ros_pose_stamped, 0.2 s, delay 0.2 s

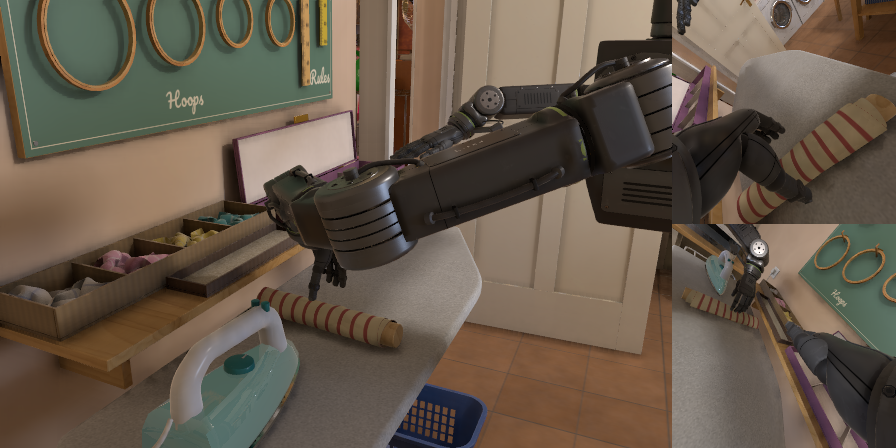R 482 -260 1083, 16 19 -97, 62 74 25, 25, tips 47 87 62, 22 120 83, 4 129 86, -15 121 82, -34 103 71. L 516 117 956, 0 10 -99, 2 99 10, 78, tips 13 6 104, 18 -85 106, 3 -84 105, -11 -85 102, -23 -84 88. Base. Camera 37 911 1366, 48 -82 -30, -87 -50 0
right_pose: {position: {x: 0.4823, y: -0.2601, z: 1.0831}, orientation: {x: 0.338, y: 0.932, z: 0.119, w: 0.045}}
right_gripper: {position: 0.0246}
right_thumb: {thumb_x: 0.0469, thumb_y: 0.0870, thumb_z: 0.0621}
right_index: {index_x: 0.0220, index_y: 0.1196, index_z: 0.0829}
right_middle: {middle_x: 0.0038, middle_y: 0.1288, middle_z: 0.0858}
right_ring: {ring_x: -0.0153, ring_y: 0.1215, ring_z: 0.0823}
right_little: {little_x: -0.0338, little_y: 0.1034, little_z: 0.0712}
left_pose: {position: {x: 0.5164, y: 0.1166, z: 0.9555}, orientation: {x: -0.010, y: -0.999, z: -0.052, w: 0.001}}
left_gripper: {position: 0.0778}
left_thumb: {thumb_x: 0.0128, thumb_y: 0.0059, thumb_z: 0.1042}
left_index: {index_x: 0.0178, index_y: -0.0846, index_z: 0.1055}
left_middle: {middle_x: 0.0031, middle_y: -0.0843, middle_z: 0.1054}
left_ring: {ring_x: -0.0110, ring_y: -0.0845, ring_z: 0.1021}
left_little: {little_x: -0.0231, little_y: -0.0838, little_z: 0.0880}
base: {forward: 0.0000, left: 0.0000, turn_left: 0.000}

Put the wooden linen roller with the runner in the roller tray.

right_gripper: {position: 0.0242}
right_thumb: {thumb_x: 0.0472, thumb_y: 0.0872, thumb_z: 0.0623}
right_index: {index_x: 0.0223, index_y: 0.1203, index_z: 0.0813}
right_middle: {middle_x: 0.0037, middle_y: 0.1283, middle_z: 0.0860}
right_ring: {ring_x: -0.0152, ring_y: 0.1215, ring_z: 0.0823}
right_little: {little_x: -0.0338, little_y: 0.1030, little_z: 0.0712}
left_pose: {position: {x: 0.5181, y: 0.1174, z: 0.9228}, orientation: {x: -0.010, y: -0.999, z: -0.052, w: 0.000}}
left_gripper: {position: 0.0783}
left_thumb: {thumb_x: 0.0129, thumb_y: 0.0058, thumb_z: 0.1043}
left_index: {index_x: 0.0177, index_y: -0.0843, index_z: 0.1056}
left_middle: {middle_x: 0.0032, middle_y: -0.0838, middle_z: 0.1054}
left_ring: {ring_x: -0.0110, ring_y: -0.0847, ring_z: 0.1021}
left_little: {little_x: -0.0232, little_y: -0.0843, little_z: 0.0878}
